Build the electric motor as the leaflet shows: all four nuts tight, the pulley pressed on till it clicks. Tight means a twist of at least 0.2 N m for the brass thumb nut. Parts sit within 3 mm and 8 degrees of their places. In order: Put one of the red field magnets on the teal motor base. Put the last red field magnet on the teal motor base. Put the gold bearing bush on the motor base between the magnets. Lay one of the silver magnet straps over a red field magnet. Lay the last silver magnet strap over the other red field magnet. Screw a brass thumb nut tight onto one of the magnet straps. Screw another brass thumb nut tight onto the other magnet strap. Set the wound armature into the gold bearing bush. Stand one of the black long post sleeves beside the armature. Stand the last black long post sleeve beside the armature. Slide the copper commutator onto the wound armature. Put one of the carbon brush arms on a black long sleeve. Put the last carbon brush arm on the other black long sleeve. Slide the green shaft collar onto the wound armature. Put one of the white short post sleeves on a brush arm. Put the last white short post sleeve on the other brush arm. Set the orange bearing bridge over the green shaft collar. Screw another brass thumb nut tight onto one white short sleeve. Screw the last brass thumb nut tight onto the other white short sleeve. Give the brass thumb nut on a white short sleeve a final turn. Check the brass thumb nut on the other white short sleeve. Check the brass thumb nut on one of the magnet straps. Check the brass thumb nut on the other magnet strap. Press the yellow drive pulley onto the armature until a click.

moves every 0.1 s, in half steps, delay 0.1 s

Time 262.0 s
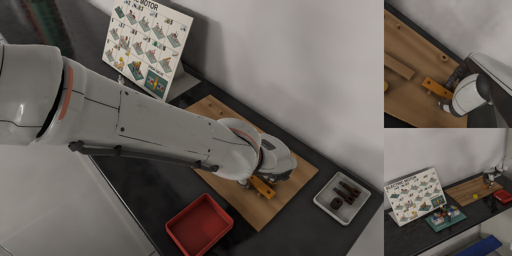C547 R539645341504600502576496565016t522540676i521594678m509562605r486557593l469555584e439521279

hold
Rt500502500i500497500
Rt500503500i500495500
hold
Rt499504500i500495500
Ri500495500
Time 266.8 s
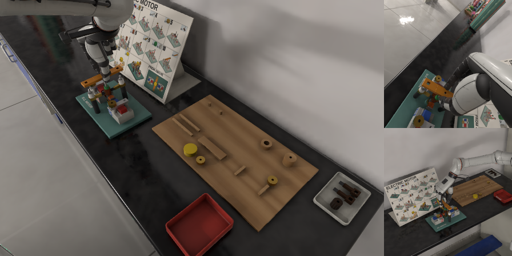C547 R429616419498600504435496576008t521544676i522584678m509564589r485561580l469560572e418523303

hold
R499498497500502500500
R498502499498506499500
R500504500498506499500
R501508498
R502508497t503517495
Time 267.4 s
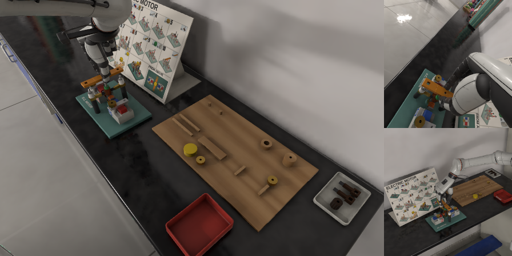C547 R429617419499600503438497578008t521544676i522584678m509564589r485561580l469560572e417522303

R499508497
R499508497
R499510497
R501510498
R499510497
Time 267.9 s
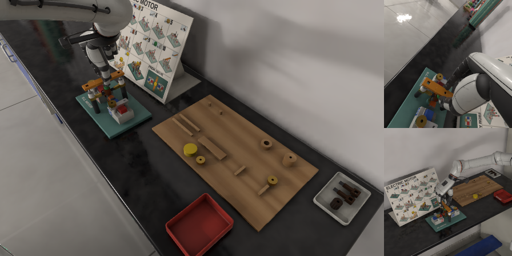C547 R429620419499600503438497578008t522544676i522584678m509564589r485561580l469560572e418523304

R500508496
R500508496
R501508498
R501510498
R499508497
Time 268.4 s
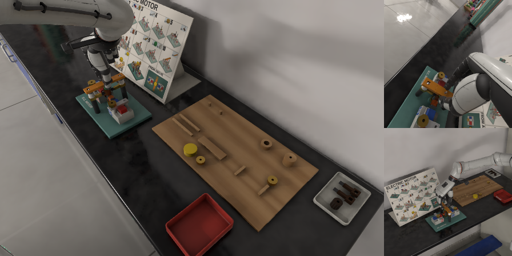C547 R429623419499600503438497578008t522544676i522584678m509564589r485561580l469560572e418523305

R499498497
hold
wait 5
R502498497
R505500496
R504500498
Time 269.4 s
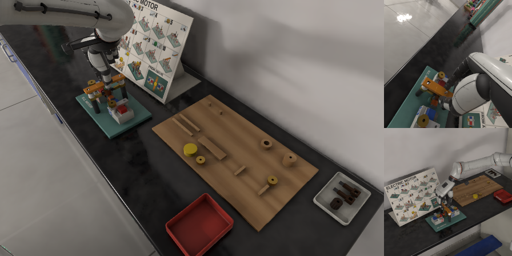C547 R429623419499600503438497578008t522544676i522584678m509564589r485561579l469560572e418524305

hold
R500498500
hold
R498500499
R498500496
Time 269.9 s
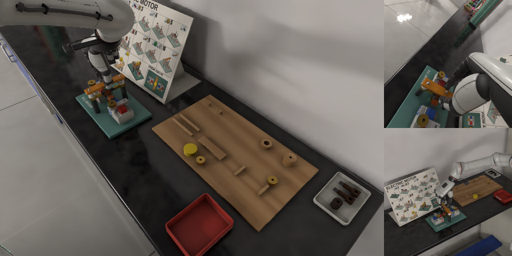C547 R429624419499600503438497578008t522544676i522584678m509563589r485561579l469560572e418524305

R498500496
R498500496
R500502496
hold
R502502494
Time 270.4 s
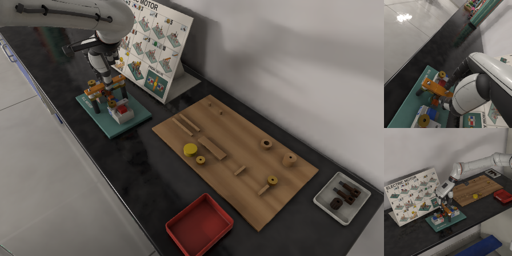C547 R429625419499600503438497578008t522545676i522584678m509563589r485561580l469560572e418524305

R503500495
R504500498
hold
R503500499
R501500498
hold
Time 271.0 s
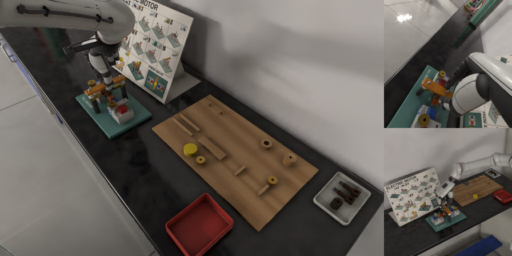C547 R429625419499600503438497578008t522545676i522584678m509563589r485561580l469560572e418524305

R499500497
hold
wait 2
R498500499498500496500
R498502499497500493500
hold
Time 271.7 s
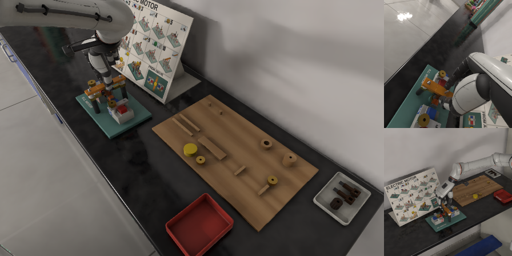C547 R429625419501600502438499578008t522545676i522584678m509563589r485561580l469560572e418524305

R499502497
hold
Rt502516496
hold
hold
R499498497
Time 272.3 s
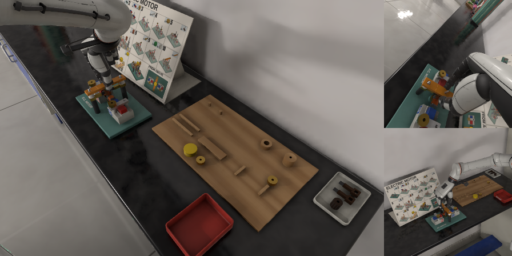C547 R429625419502600502438500578008t522544676i522584678m509563589r485561580l469560572e418524305

hold
hold
hold
R499498497
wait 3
R501500498t501515496i502486495
R499504497t501507498i501493498
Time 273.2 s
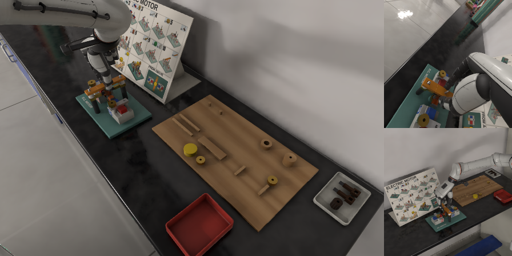C547 R429625419502600502438500578008t522544676i522584678m509563589r485561580l469560572e418524305

Rt500499500i500501500
R500502496500502500500
Rt500499500i500502500
R501496498500500500500t500498500i499502500
R502476497t500496500i499504500
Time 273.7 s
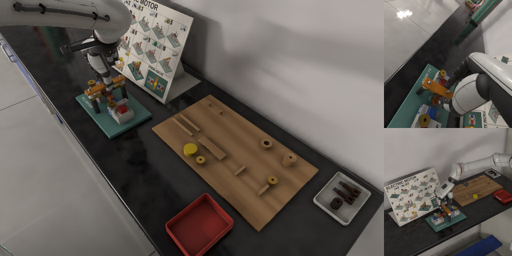C547 R429626419502600502438500579011t522542677i522586678m509563589r485561580l469560572e417524305

R507454493t500491500i499511500m500499507r501497504l501497504
R530440479t500494500i499509500m500499506r501496506l500498504
R556442460500502500500t500498500i500506500m499499511r500499507l500498506
R586456443500504500500m499500506r500499504l501499504
R603476431499506502500m499501506r500500503l502497505
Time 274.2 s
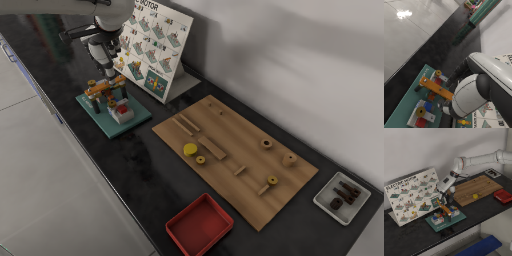C547 R435615415502600502438499579023t521535677i521597678m509562596r486558585l469557577e418521300

R610494428498506503500m500500503r500500503l501498504
R611502426499506502500m500500503r500500503l501499505
R611506426499506502500m500500503r500500503l500500503
R612506424497506501500m500500503r500500503
R613508427497506501500m500500503r500500503l500501501
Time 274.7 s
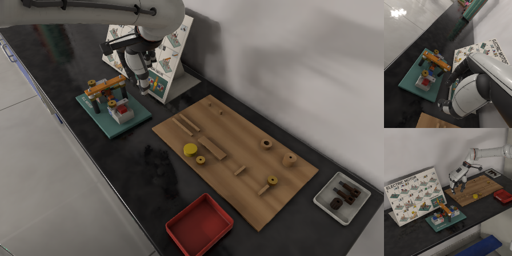C547 R464612397501600504443497582022t522536677i522597678m509562603r486558591l470555584e426519292

R610508428498506499500
R611508426498506499500r500499502
R612508424498508499500r500499501
R610508428499508502500
R611508426499506502500
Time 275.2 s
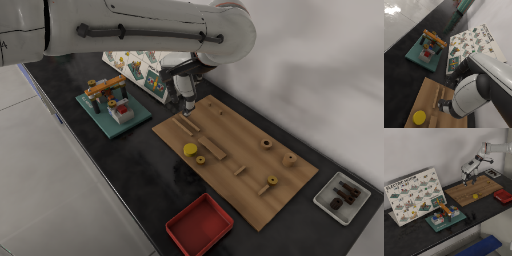C547 R495614377500600504448497585022t522536677i522597678m509562605r486557594l470556585e437523289

R612510424498506499500
R611508426498508499500
R610508428498506499500
R607512428498506499500
R610520428498506499500
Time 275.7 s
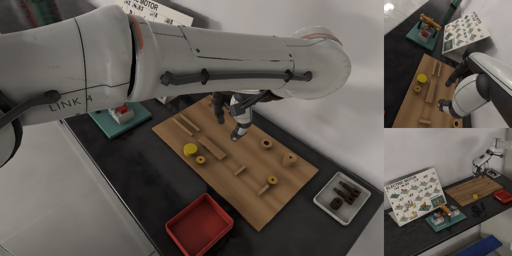C547 R525616358499600504453496588022t522536677i522597678m509562605r486557594l470556585e454532285

R603530431500504500500
R587548441500504500500
R567562455
R534560477
R511548490
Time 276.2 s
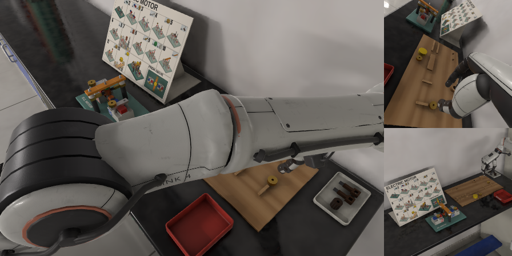C547 R550627341498600505457495590022t522536677i522597678m509562605r486557594l470556585e472551282

R498524499
R497506501
hold
hold
hold
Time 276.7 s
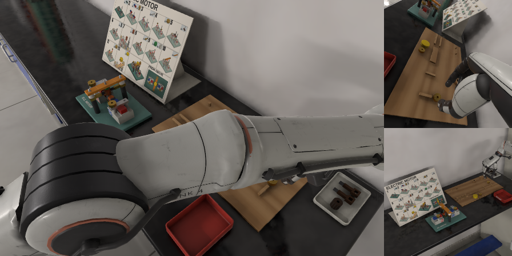C547 R552633340499600504457496590022t522536677i522597678m509562605r486557594l470556585e474554281

hold
R496498502
R494498501
R494498501
hold
hold
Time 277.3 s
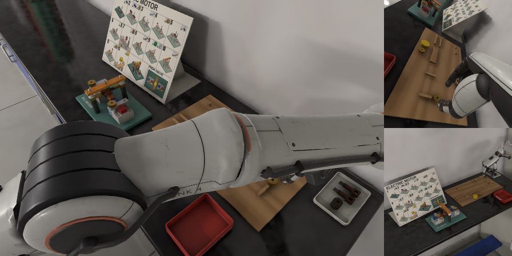C547 R552634340499600504457496590022t522536677i522597678m509562605r486557594l470556585e474554282

hold
R498510499t500502500i500498500
R498526499t500506499i500493499m500500498r500500498l501500498
R498542496t500502499i500497499m500501500r500500499l501500500
R497546498t500499500i499500500m500500501
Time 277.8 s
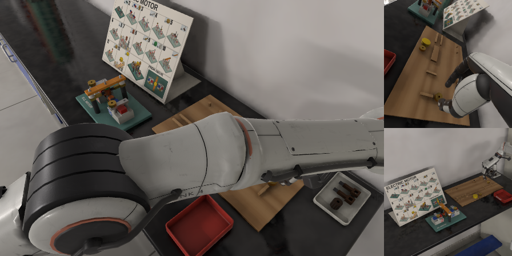C547 R552638341499600504457496590017t522540676i522593678m509562604r486557593l470556584e474555282

R497538498r500500501l500500501
R497526501
R498510499499502497500
hold
R497500498500500500500
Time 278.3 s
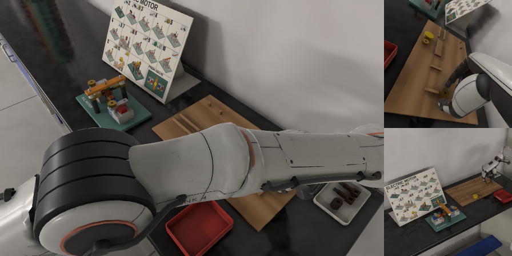C547 R552645340499600504457496590019t521538676i521595678m509561606r486557594l470556585e475557282

R498500499
hold
Rt500502501i500496500
Rt499504501i500494500
hold
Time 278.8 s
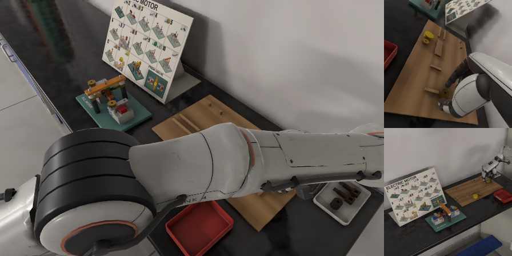C547 R552645340499600503457497590018t522538677i521594678m509561606r486557594l470556585e475557282

Rt500506500i501494500
Rt500508499i501494500
Rt500508499i501494500
Rt500504499
Rt500508498i500493498m500500498r500500499l500500499
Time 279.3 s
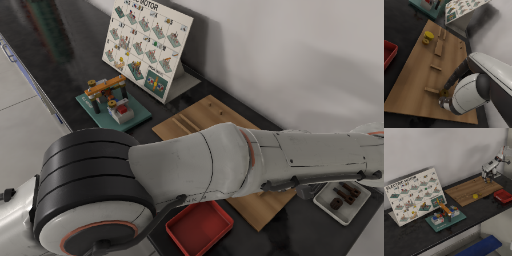C547 R552645340499600503457497590010t522543677i522587679m509562606r486557594l470556585e475557282

Rt501515496i502486495m500499495r500500496l500500496
Rt502521494i503481493l501501496
R496498500m500500495r500500496l501501496
R494480501t502521494m500500495r500500496l501501496
R489456507503498499500r500500496
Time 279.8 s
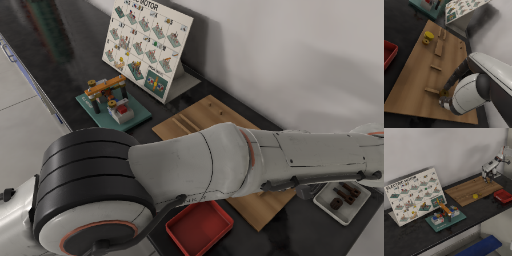C547 R552645340499600503457497590007t521544677i523584678m509561600r486557589l470557580e475557282

R469432523501496498500t503521494m500500496r500501496l500501497
R443424542500494500500m500500496r500501496l500501497
R418430562499490502500
R406446570499488502500t504521494m500500496r499501496l500501497
R399460578499488502500m500500496l500501497
